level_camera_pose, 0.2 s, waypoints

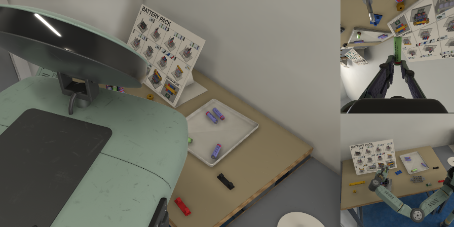R -173 727 1069, 96 27 11, -5 -25 97, 17. Base. Camera 925, 0 67 75, 100 0 0
R457682517596527511495475597017 B500500500

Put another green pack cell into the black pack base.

R446688522599513511490496599000
